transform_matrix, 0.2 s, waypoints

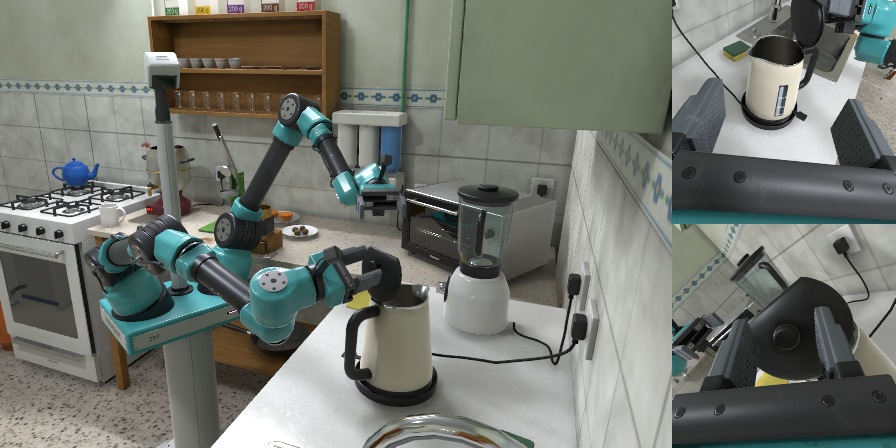R 882 20 300, 23 96 13, 86 -14 -50, 50. L 673 268 319, 80 -58 -17, -59 -81 -1, 94. Camera 1522 -587 667, -73 61 -31, 64 77 1
right matrix: 0.460 0.857 0.232 0.882 -0.227 -0.139 0.964 0.020 0.858 -0.496 0.131 0.300; gripper: 0.050
left matrix: 0.132 -0.589 0.797 0.673 -0.103 -0.808 -0.580 0.268 0.986 -0.006 -0.167 0.319; gripper: 0.094

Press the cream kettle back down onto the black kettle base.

right matrix: 0.460 0.857 0.232 0.874 -0.226 -0.139 0.964 -0.010 0.859 -0.496 0.130 0.300
left matrix: 0.132 -0.589 0.797 0.673 -0.103 -0.808 -0.580 0.268 0.986 -0.006 -0.168 0.319
